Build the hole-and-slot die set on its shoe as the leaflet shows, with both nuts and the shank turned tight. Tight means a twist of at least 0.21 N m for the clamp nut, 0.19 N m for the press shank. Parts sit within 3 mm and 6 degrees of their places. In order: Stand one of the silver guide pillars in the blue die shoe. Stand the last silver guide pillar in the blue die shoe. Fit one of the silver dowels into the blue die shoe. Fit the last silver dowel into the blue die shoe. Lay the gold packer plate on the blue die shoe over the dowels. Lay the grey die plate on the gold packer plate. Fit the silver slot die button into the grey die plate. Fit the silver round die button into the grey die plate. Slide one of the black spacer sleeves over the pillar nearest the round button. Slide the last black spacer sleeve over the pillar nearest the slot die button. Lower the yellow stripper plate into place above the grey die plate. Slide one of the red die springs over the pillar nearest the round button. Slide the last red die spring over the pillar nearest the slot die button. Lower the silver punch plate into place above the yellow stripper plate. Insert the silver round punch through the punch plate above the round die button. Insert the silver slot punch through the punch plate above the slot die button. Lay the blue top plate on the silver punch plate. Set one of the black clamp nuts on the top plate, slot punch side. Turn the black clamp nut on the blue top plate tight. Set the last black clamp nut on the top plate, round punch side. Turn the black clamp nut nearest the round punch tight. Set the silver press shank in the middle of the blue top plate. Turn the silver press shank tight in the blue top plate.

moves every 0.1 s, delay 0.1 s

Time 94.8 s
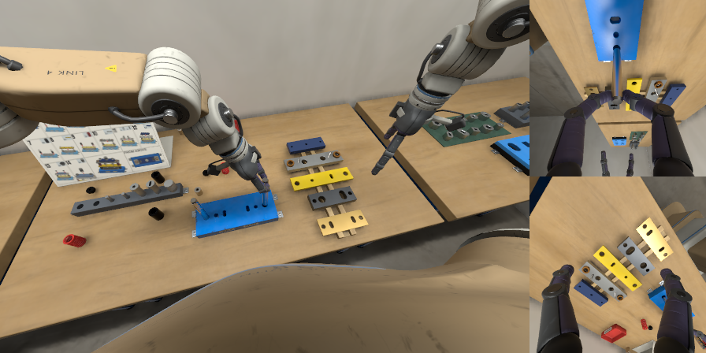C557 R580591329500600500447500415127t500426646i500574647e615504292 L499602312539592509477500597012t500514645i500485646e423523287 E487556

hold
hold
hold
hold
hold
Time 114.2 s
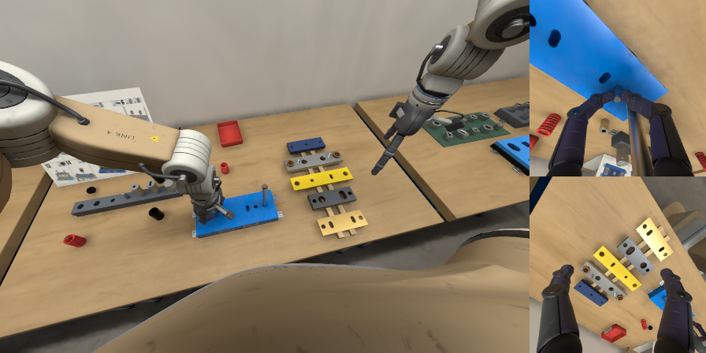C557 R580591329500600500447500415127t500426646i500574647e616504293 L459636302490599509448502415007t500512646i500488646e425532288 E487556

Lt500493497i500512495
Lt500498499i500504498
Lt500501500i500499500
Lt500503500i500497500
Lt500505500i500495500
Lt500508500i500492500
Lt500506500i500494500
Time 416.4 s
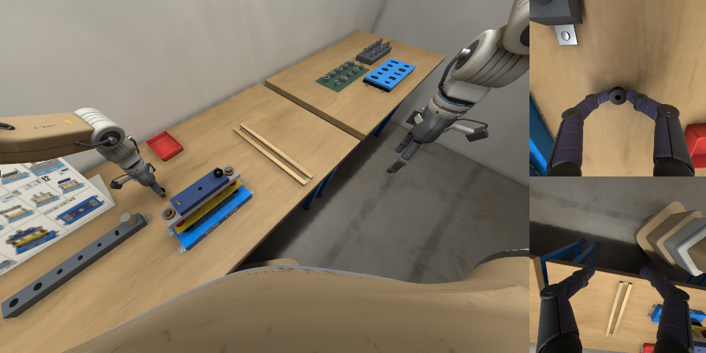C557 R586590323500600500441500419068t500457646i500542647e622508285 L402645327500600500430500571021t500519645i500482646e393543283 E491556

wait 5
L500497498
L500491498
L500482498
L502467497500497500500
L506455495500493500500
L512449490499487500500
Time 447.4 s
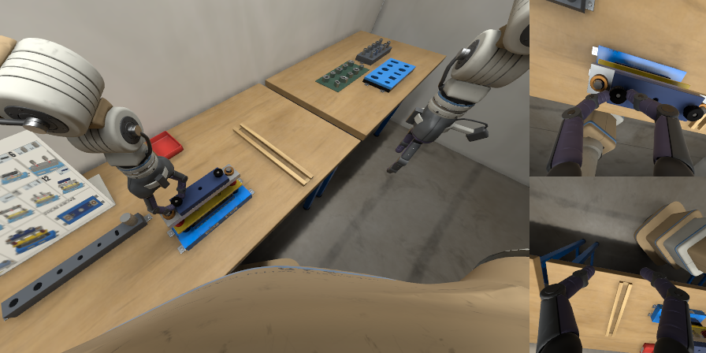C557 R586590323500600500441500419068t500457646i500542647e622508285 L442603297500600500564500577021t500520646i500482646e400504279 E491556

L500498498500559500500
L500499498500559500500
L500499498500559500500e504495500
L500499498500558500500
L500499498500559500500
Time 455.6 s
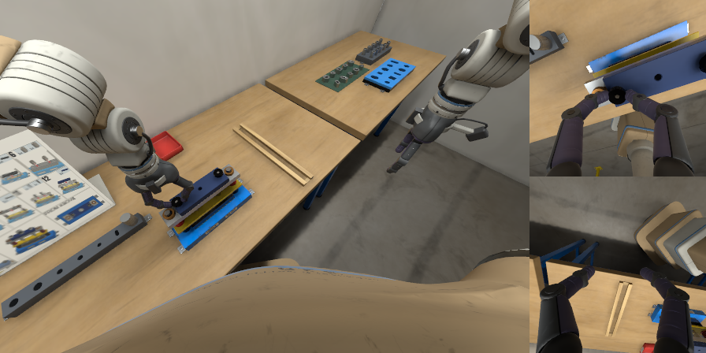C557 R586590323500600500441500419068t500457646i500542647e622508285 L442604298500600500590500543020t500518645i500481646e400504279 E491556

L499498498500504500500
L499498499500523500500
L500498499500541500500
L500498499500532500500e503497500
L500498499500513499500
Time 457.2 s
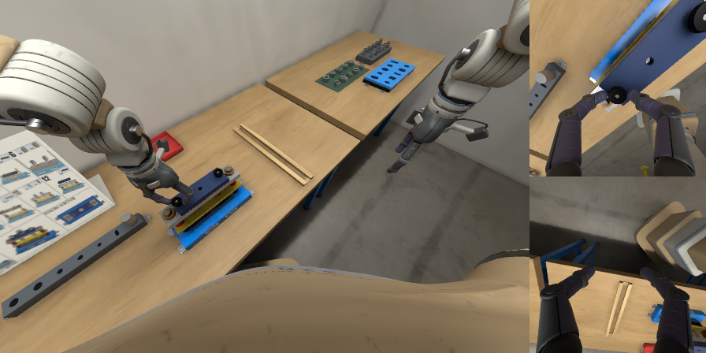C556 R586590323500600500441500419068t500457646i500542647e622508285 L442604298500600500600500502033t500525646i500475647e401503279 E491556

hold
hold
L500499499500499500500
L500499499500497500500
L499499498500495500500
L499499498500496500500
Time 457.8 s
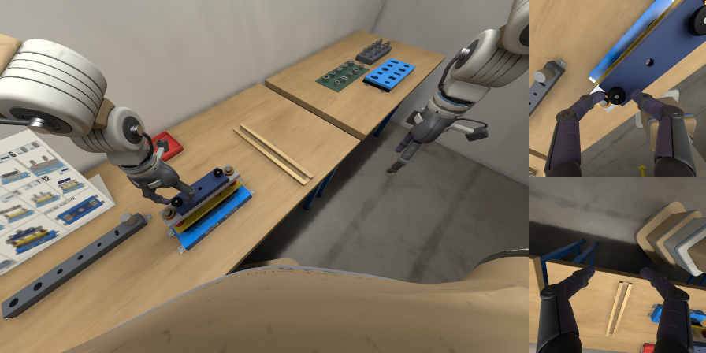C556 R586590323500600500441500419068t500457646i500542647e622508285 L443604298500600500600500505037t500526646i500473647e401503279 E491556

hold
hold
Lt500496501i500506500
L498498498
Lt500495500i500506500
Lt500494500i500506500
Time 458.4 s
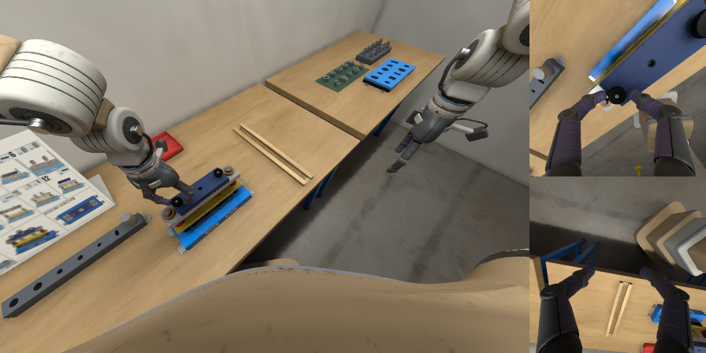C557 R586590323500600500441500419068t500457646i500542647e622508285 L442603298500600500600500507029t500523647i500478647e401503279 E491556

Lt500494500i500506500
Lt500494498i500509497
Lt500482491i500527487
L499500499500502500500t500471484i500541474
L499499499501513500500t500468482i500544471
L499499499501524500500t500471485i500541475
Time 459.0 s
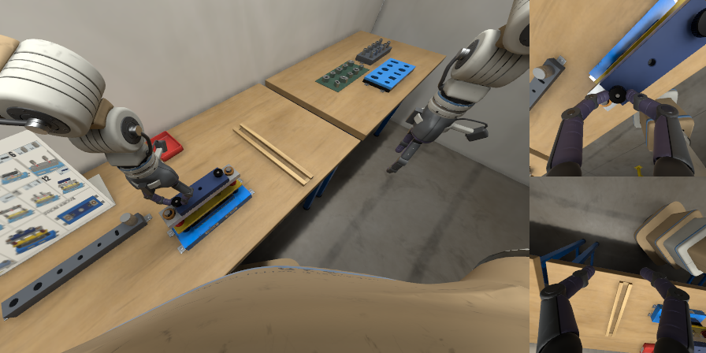C556 R586590323500600500441500419068t500457646i500542647e622508285 L442604297500600499600500507021t500519646i500481646e401503279 E491556

L499498501500520500500i500541475
Lt500470484i500543473
hold
hold
L499499499501522499500e503494498
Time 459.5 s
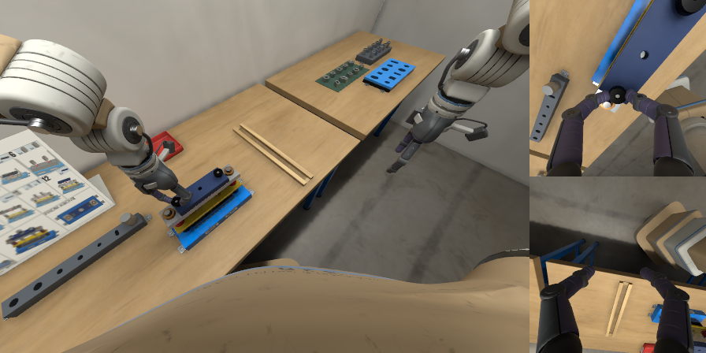C556 R586590323500600500441500419068t500457646i500542647e621508285 L442604298499600499599500483020t500518645i500482646e401503279 E491556

L499499499501540499500
L499498498500533500500
L499498498500514500500
hold
hold
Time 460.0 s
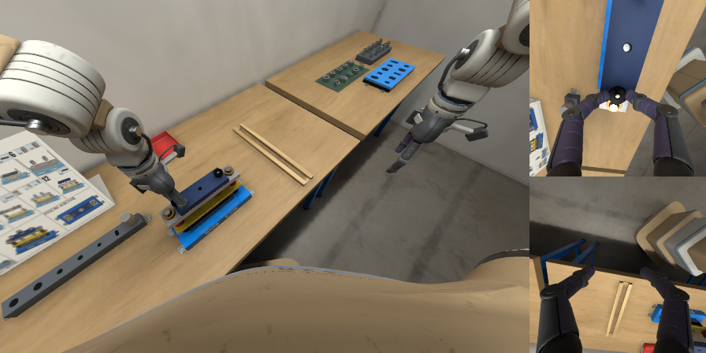C557 R586590323500600500441500419068t500457646i500542647e621508285 L442604298500600500585500447020t500518645i500482646e402501278 E491556

hold
hold
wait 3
L500498499500512500500
L500498499500522500500
L499498499500518500500
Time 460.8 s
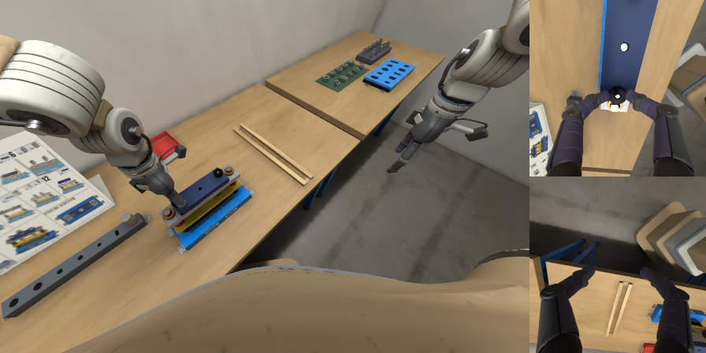C557 R586590323500600500441500419068t500457646i500542647e622508285 L442604298500600500576500436020t500518645i500482646e402501278 E491556

L499498498
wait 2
Lt500484493i500524489
Lt500499500i500501500
Lt500502500i500498500
Lt500504500i500497500
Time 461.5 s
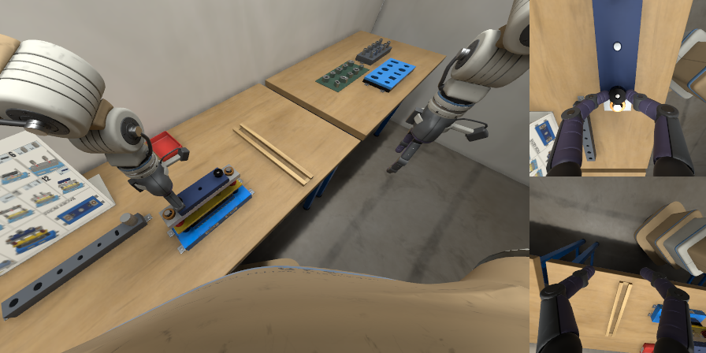C557 R586590323500600500441500419068t500457646i500542647e622508285 L442604297500600500573500432022t500519645i500481646e402500278 E491556

Lt500507500i500493500
Lt500507500i500493500
Lt500504500i500495500
Li500498500
hold
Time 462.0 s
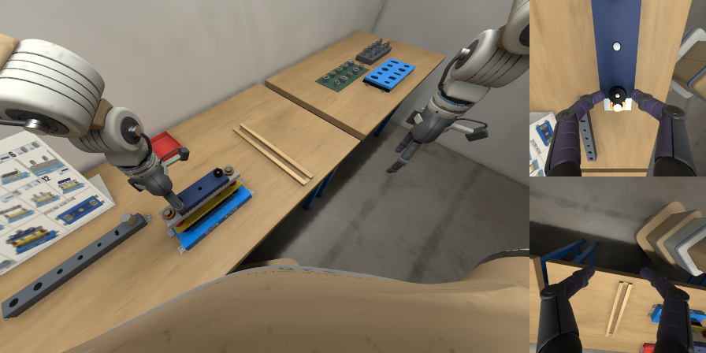C557 R586590323500600500441500419068t500457646i500542647e622508285 L442603297500600500572500431039t500528646i500473647e402500278 E491556

hold
L499491499t500504500i500496500
L497483499500499500500
L487478498500492500500
L475479498500483500500
L464490498500475500500
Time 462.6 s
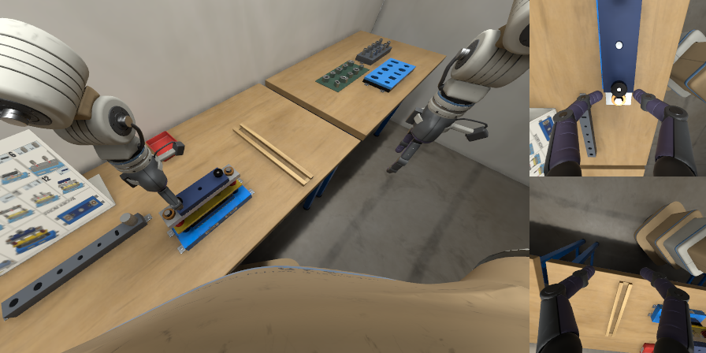C557 R586590323500600500441500419068t500457646i500542647e621508285 L440598297500600500575500434046t500531646i500469647e400497275 E491556

L457502498500470500500e465514485
L454508499500467500500e462525486
L454509499500467500500e465526485
L454509498500468501500e470521483
L454509498500468501500
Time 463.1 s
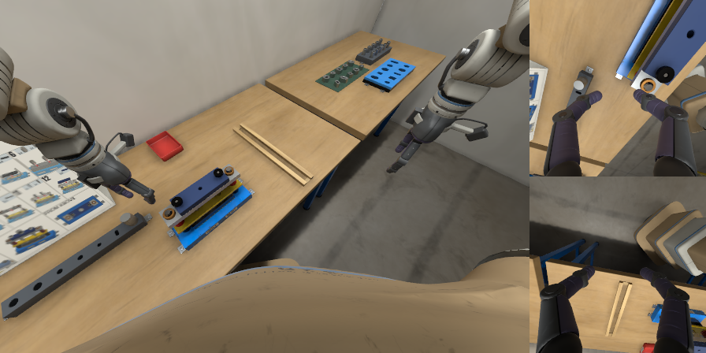C557 R586590323500600500441500419068t500457646i500542647e622508285 L420598297501600500598499481046t500532646i500469647e382504265 E491556

L455513498500468501500
L456519498500468501500
L461528499500472501500
L470534499501478501500e488527495
L480537499501486501500e491531500
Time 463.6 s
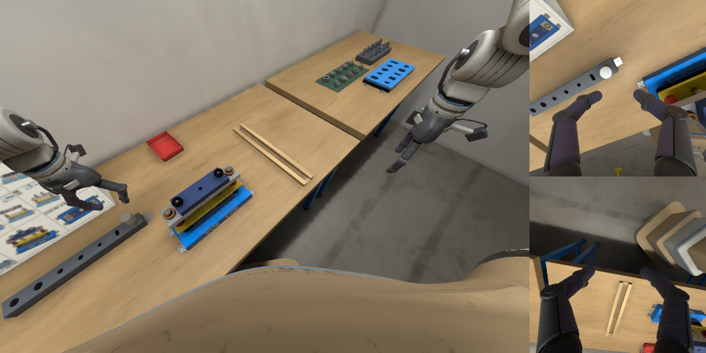C556 R586590323500600500441500419068t500457646i500542647e622509285 L397608297501600499593500536046t500532646i500469647e371514256 E491556

L489535499501492501500e495529503
L496526499e499521505
L499517499501499500500
L501507500
L500502499
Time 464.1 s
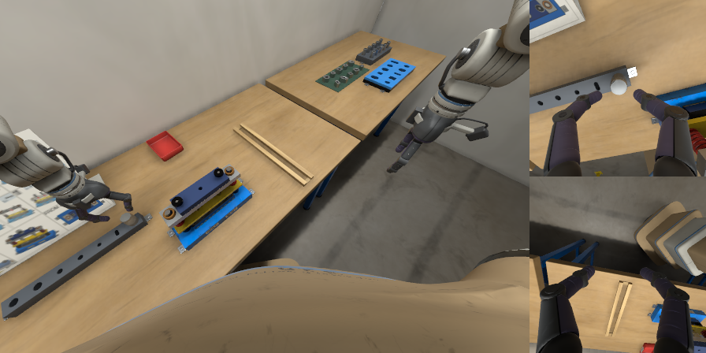C556 R586590323500600500441500419068t500457646i500542647e622508285 L391623297500600500587500549046t500532646i500469647e368526257 E491556

hold
L500498499500500500500
L501498499
hold
hold
hold
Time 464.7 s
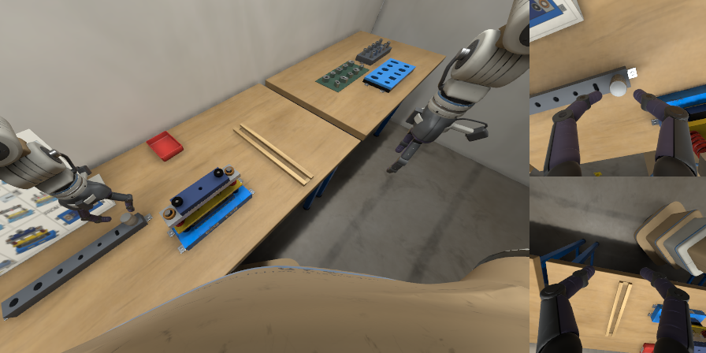C556 R586590323500600500441500419068t500457646i500542647e622508285 L391624297500600500587500549046t500532646i500469647e368527257 E491556

hold
hold
hold
L501499499
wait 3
L500499499
hold
hold
L500505499
L501511499
L501515499e502515505
L500516499
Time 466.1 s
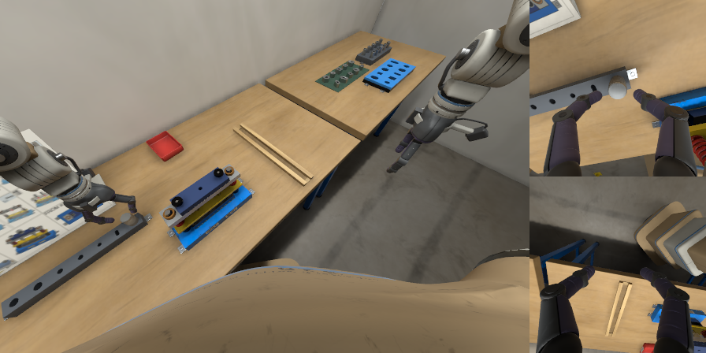C556 R586590323500600500441500419068t500457646i500542647e622508285 L392627297500600500587500549046t500532646i500469647e368528258 E491556

L499514498
L500510499
L501505499
hold
hold
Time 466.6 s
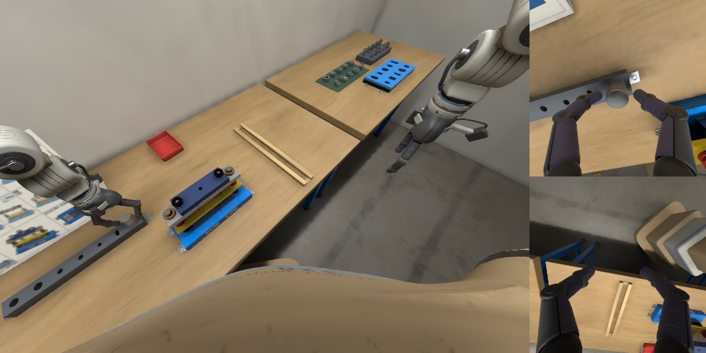C556 R586590323500600500441500419068t500457646i500542647e622508285 L392633297500600500587500549046t500532646i500469647e368533259 E491556

hold
Lt500496500i500505500
hold
Lt500496500i500505500
Lt500496500i500505500
Lt500496500i500505500
Lt500496500i500505500
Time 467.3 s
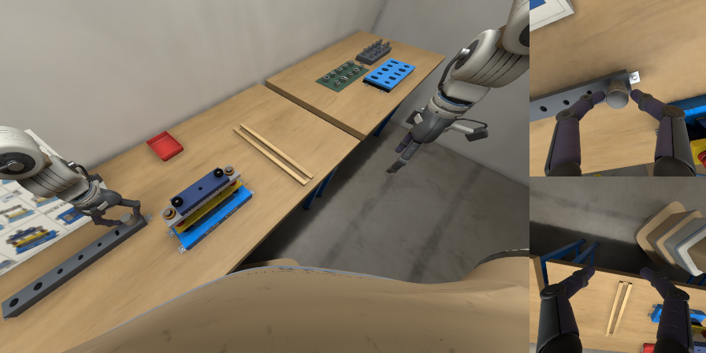C556 R586590323500600500441500419068t500457646i500542647e622508285 L392633297500600500587500549036t500527646i500474647e368533259 E491556

Lt500496500i500505500
Lt500496501i500499500
Lt500498499i500505498
Lt500491496i500517494
Lt500484493i500527489
Lt500482493i500529488
Lt500482493
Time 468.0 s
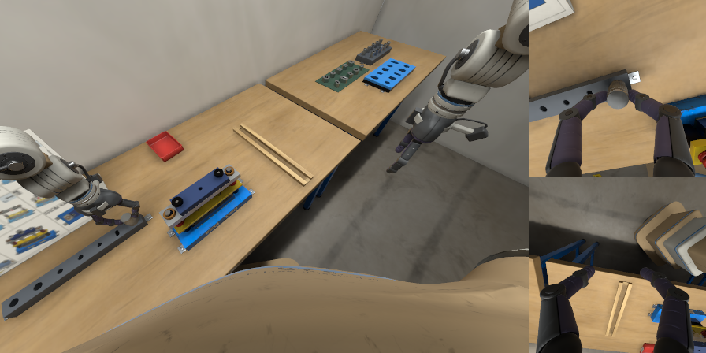C556 R586590323500600500441500419068t500457646i500542647e622508285 L392634297500600500587500549026t500522645i500479646e368533259 E491556

hold
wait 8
L500494499
L500486499
L501475499
L503463499500498500500
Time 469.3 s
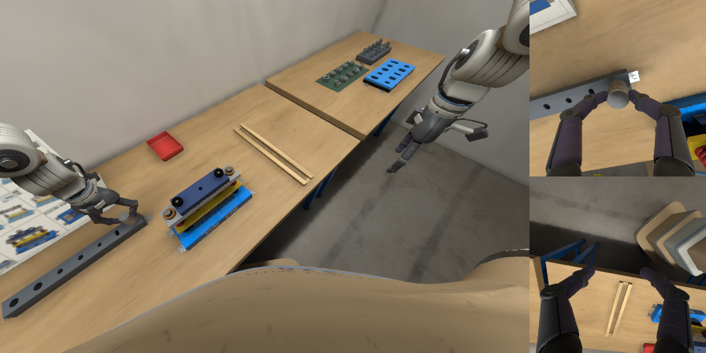C557 R586590323500600500441500419068t500457646i500542647e622508285 L392630297500600500587500549025t500522645i500480646e368532258 E491556

L508454501500492500500
L517448503500484500500
L526450504500477500500e513468510
L532458505499470500500e519465516
L535467506499466500500e523470520
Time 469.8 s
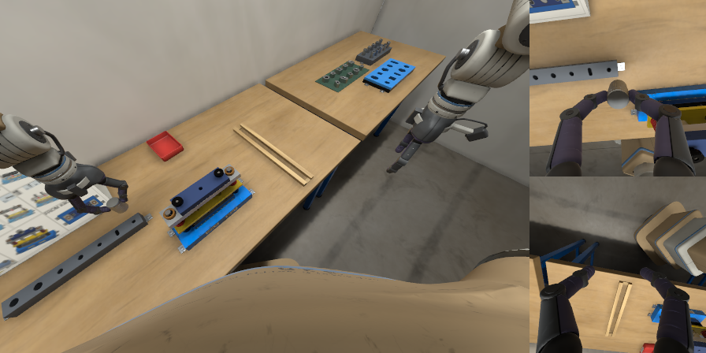C556 R586590323500600500441500419068t500457646i500542647e622508285 L399607299500600501572499569025t500522645i500480646e369521257 E491556

L537475506499465500500e523479521
L537480506499465500500e525481521
L536483506500466499500e526482519
L535484506500466499500e526485518
L535484505500466499500e525489517
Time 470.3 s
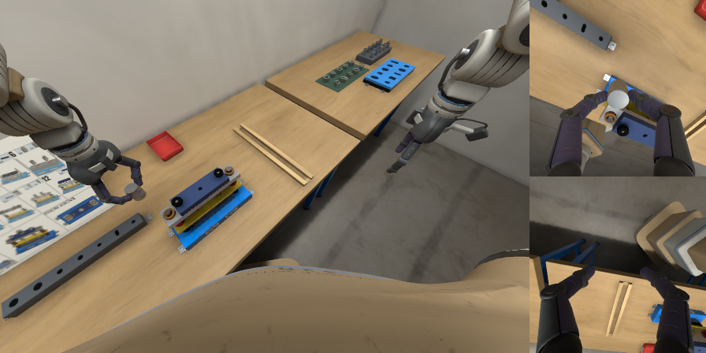C557 R586590323500600500441500419068t500457646i500542647e622508285 L420596303500600500512500599025t500522645i500480646e383507268 E491556

L536484506500465500500e529485516
L536484506500465500500e530485515
L535484506500465500500e528490514
L536483506500464499500e528492513
L536485506500464499500e531489511
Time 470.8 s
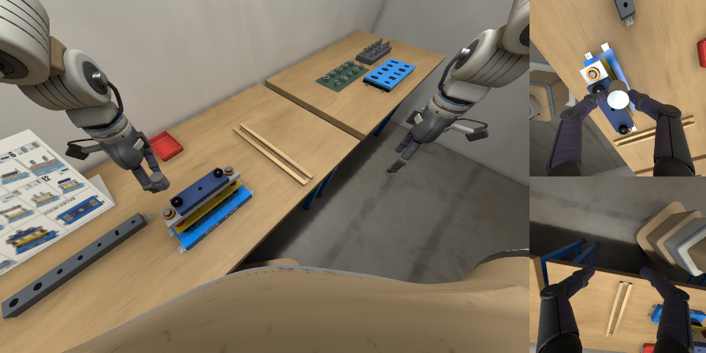C557 R586590323500600500441500419068t500457646i500542647e622508285 L436589306499600500457500590025t500522645i500480646e394501274 E491556

L535488505500465499500e531490510
L531498504500469500500
L527513504500473500500
L518522503500482499500
L507520501501491499500
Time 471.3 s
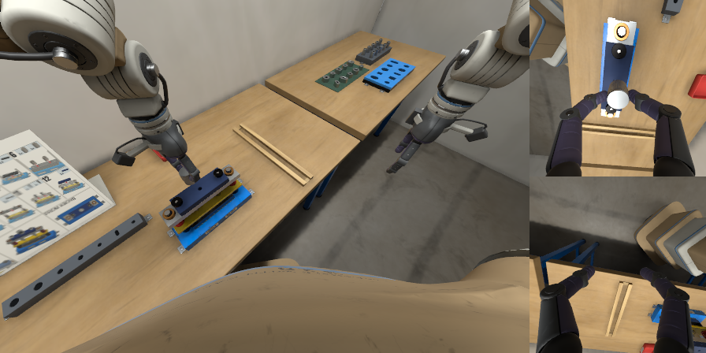C556 R586591323500600500441500419068t500457646i500542647e621508285 L453590309499600499416500555025t500522645i500480646e409500281 E491556

L500512499
hold
hold
L500498498
hold
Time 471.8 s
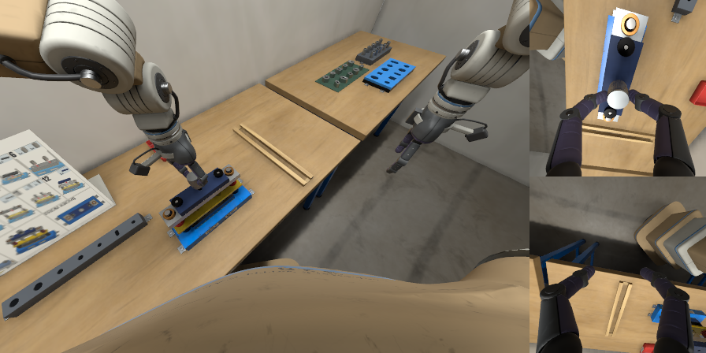C557 R586591323500600500441500419068t500457646i500542647e622508285 L454595310500600500414500551025t500522645i500480646e410505283 E491556

hold
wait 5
L498498498
hold
hold
hold
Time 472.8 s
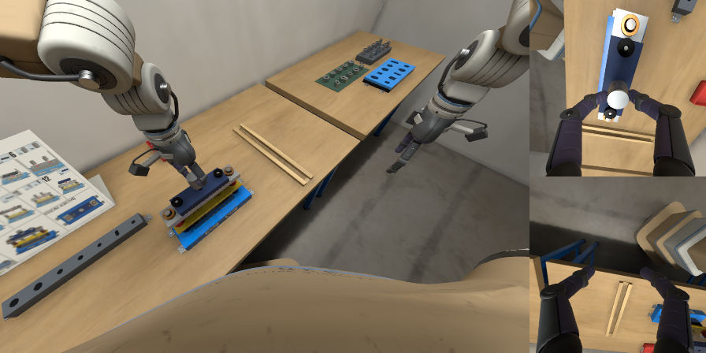C557 R586591323500600500441500419068t500457646i500542647e622508285 L454595309500600500414500551025t500522645i500480646e410505283 E491556

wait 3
L500501498
L500504498501500500500
L500506498
L499506498
L499505498
L499503499
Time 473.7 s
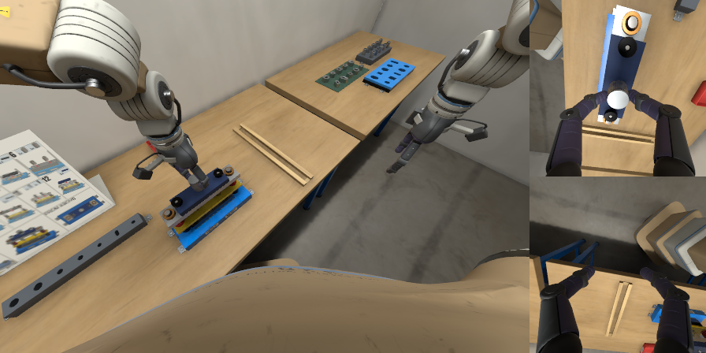C557 R586591323500600500441500419068t500457646i500542647e622508285 L454598309500600501414500551025t500522645i500480646e410506284 E491556

hold
hold
L499500499500521500500
L499500499500543500500e505494498
L499499499500554500500
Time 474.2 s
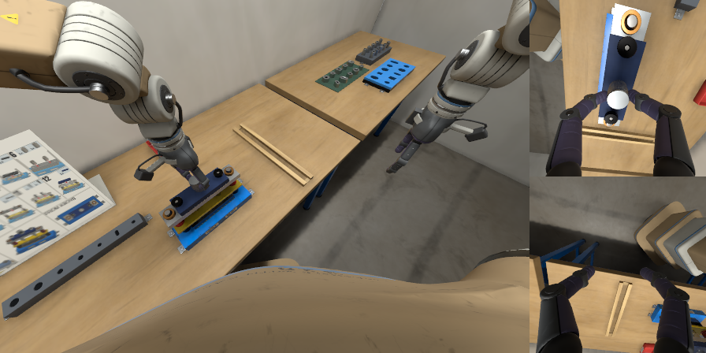C556 R586591323500600500441500419068t500457646i500542647e621508285 L454599309500600501419500559025t500522645i500480646e410507285 E491556

L499499499500556501500
L499500499500555501500
L500500499500554500500e506492498
L499499499500555500500
L499499499500555500500
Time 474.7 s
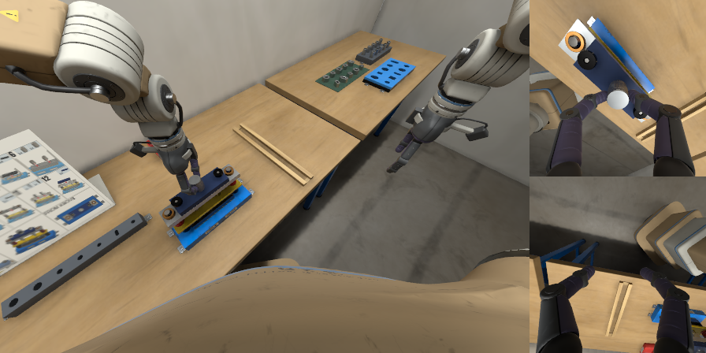C556 R586590323500600500441500419068t500457646i500542647e621508285 L454598309500600500502500600025t500521645i500480646e413502283 E491556

L500500499500554500500
L500500499500554500500e506492497
L500499499500555500500
L500499498500555500500
L500500498500553499500
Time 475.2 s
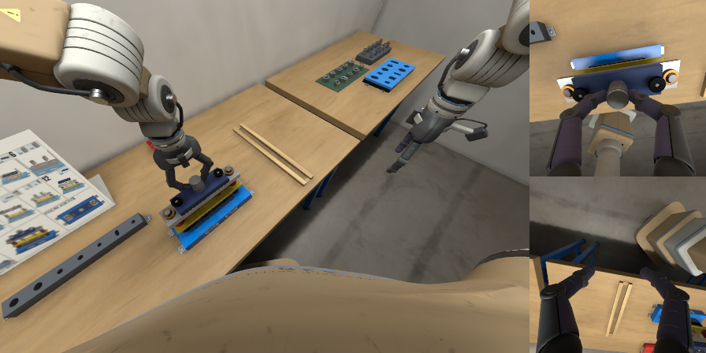C556 R586590323500600500441500419068t500457646i500542647e622508285 L454599309499600500585500553025t500521645i500480646e416498281 E491556

L499500499500554499500e502499500
L499499498500555500500
L499500498500554500500e501502501
L500500498500555500500
L499499498500554500500
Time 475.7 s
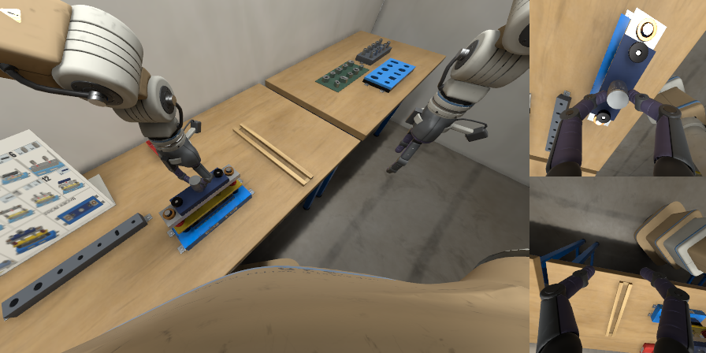C557 R586590323500600500441500419068t500457646i500542647e621508285 L454599309500600500592500461025t500521645i500480646e417496281 E491556

L499499498500555500500
L499500499500551500500
L499500499500533500500
L499499498500512500500
hold
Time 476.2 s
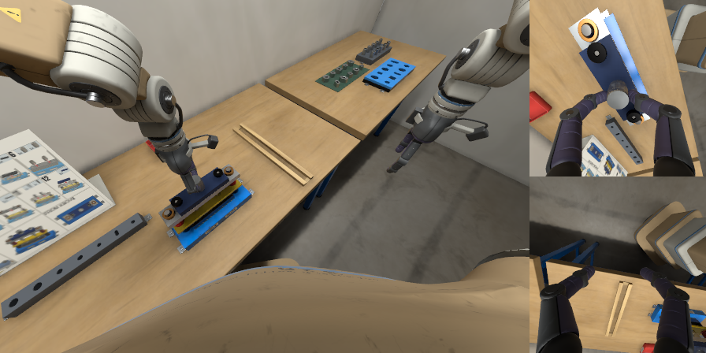C556 R586590323500600500441500419068t500457646i500542647e621508285 L454599309500600500531500405025t500521645i500480646e419494279 E491556

hold
L499500498t500490497i500514496
Lt500499500i500501500
Lt500502500i500498500
Lt500504500i500497500
Lt500506500i500494500
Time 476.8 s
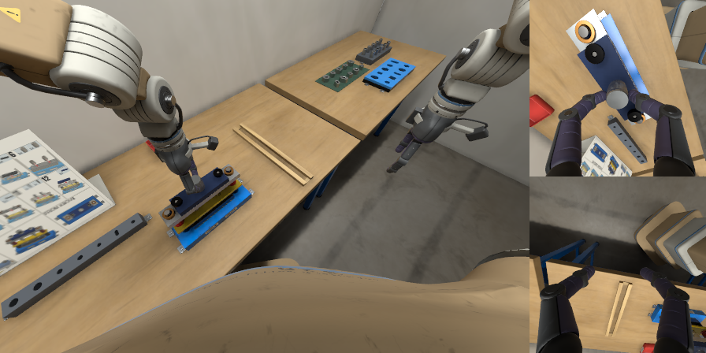C556 R586590323500600500441500419068t500457646i500542647e621508285 L454599309500600500529500404030t500523645i500477647e419494279 E491556

Lt500506501i500494500
Lt500503501i500496500
hold
L499499499500488500500
L499499499500466500500
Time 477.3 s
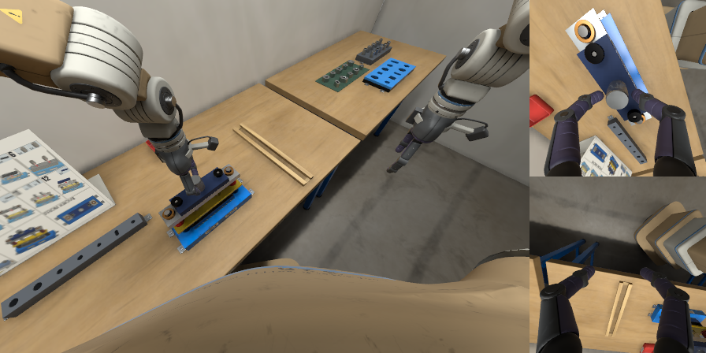C557 R586590323500600500441500419068t500457646i500542647e621508285 L454599309500600500534500406041t500529646i500471647e419494280 E491556

L499499499500449500500
L499499498500443499500
L499499498501442500500
L499499498500442500500
L499498499500443500500
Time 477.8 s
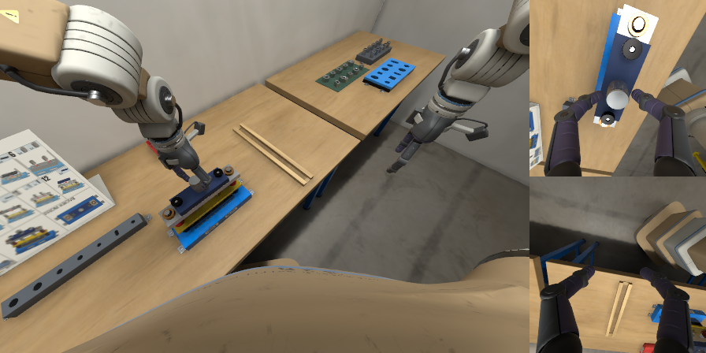C557 R586590323500600500441500419068t500457646i500542647e621508285 L454599309500600500594500466041t500529646i500471647e416498281 E491556

L499499499500443500500
L499499499500442500500
L499499498500443500500e498508504
L499499498500443501500
L500499498500442501500
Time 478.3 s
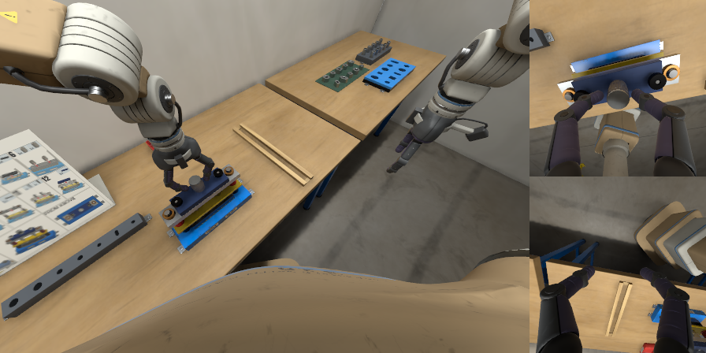C557 R586590323500600500441500419068t500457646i500542647e622508285 L454599309500600500577500563041t500529646i500471647e412503283 E491556

L500499499500443500500
L499499499500442500500
L499499499500443500500e497506502
L499499498500443500500
L499499498500443500500
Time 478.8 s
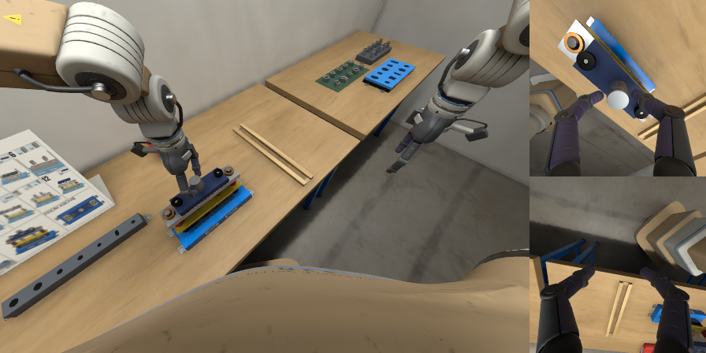C557 R586590323500600500441500419068t500457646i500542647e622508285 L454599309500600500485500599041t500529646i500471647e410507285 E491556

L499499499500443500500e500505502
L499499499500442500500e502499500
L500498498500443500500
L500498498500443500500e501502501
L499499499500442500500e502500501
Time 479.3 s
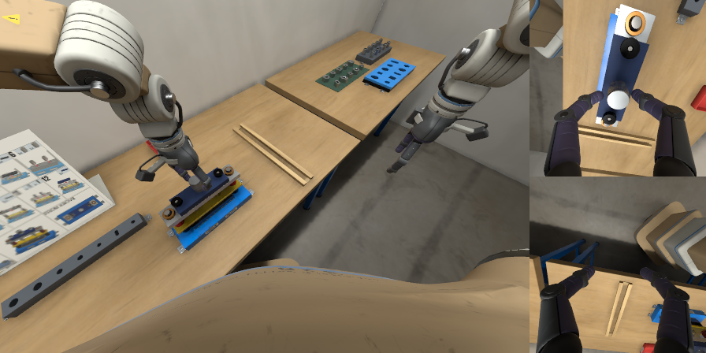C557 R586590323500600500441500419068t500457646i500542647e621508285 L454598309500600500407500538041t500529646i500471647e409508285 E491556

L499499499500443500500
L499499499500443500500e501499500
L499499498500443500500
L499498498500443500500e500502501
L499499499500441500500e501499500
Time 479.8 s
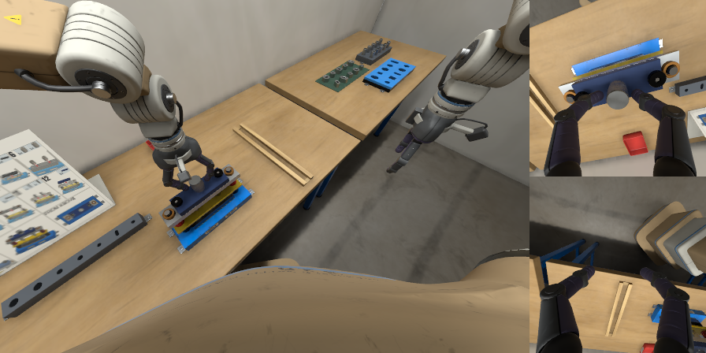C557 R586590323500600500441500419068t500457646i500542647e621508285 L454599309500600500419500441041t500529646i500471647e410509285 E491556

L499499499500442500500
L499499498500454500500e500501500
L499499498501477500500
L499499499
L500498499500499500500
